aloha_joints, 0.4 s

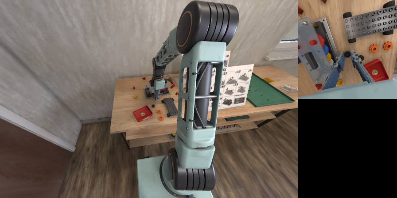R joints 9 29 10 105 -7 46 -92, 509 -7 46, 0 -1 -100, -99 -12 0, 23. Torso joints 230. Base. Head -8 48. Camera -2 124 605, 66 -9 -74, -14 -99 0
[0.152, 0.506, 0.177, 1.838, -0.127, 0.808, -1.604, 0.17, 0.230, 0.000, 0.000, 0.000, -0.138, 0.836]

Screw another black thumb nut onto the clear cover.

[0.207, 0.444, 0.224, 1.766, -0.125, 0.949, -1.774, 0.07, 0.230, 0.000, 0.000, 0.000, -0.136, 0.834]
